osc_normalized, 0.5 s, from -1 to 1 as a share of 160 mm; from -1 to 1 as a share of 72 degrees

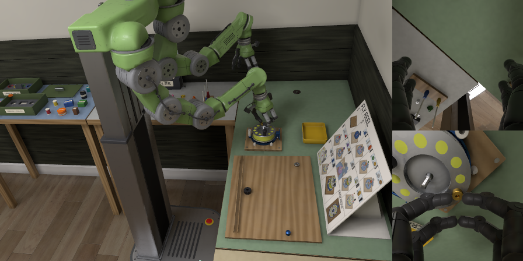R 448 222 61, 14 14 -98, -68 73 0, 11, tips 19 -13 131, 18 13 130, -18 8 131, -18 -8 131. L 333 485 179, 0 0 -100, 70 -71 0, 126, tips 18 74 147, 18 -74 147, -18 -74 147, -18 74 147. Base. Camera 538 -1178 1041, -24 78 -58, 97 21 -12

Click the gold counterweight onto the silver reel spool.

[-0.001, 0.001, 0.028, 0.000, 0.000, 0.000, 1.00, 0.000, 0.032, -0.019, 0.000, -0.048, -0.011, 0.000, -0.025, -0.023, 0.000, 0.025, -0.023, 0.000, 0.000, 0.000, 0.000, 0.000, 0.000, -1.00, 0.000, 0.000, 0.000, 0.000, 0.000, 0.000, 0.000, 0.000, 0.000, 0.000, 0.000, 0.000, 0.000, 0.000, 0.000]
